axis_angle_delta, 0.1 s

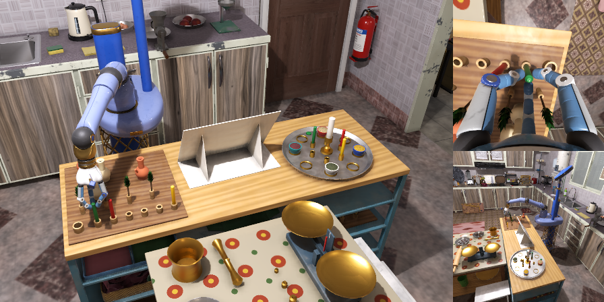R 723 -192 117, 24 -6 -97, -41 -91 -5, 16, tips 0 -16 146, 14 8 147, -14 8 147. Base. Camera 1941 -108 1176, -76 26 -59, 33 95 0

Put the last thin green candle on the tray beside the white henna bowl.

position: 0.0 0.0 0.0; gripper: 0.7; thumb: 0.0 0.3 -0.1; index: -0.5 -0.2 -0.2; middle: 0.5 -0.3 -0.2
base: 0.0 0.0 0.0
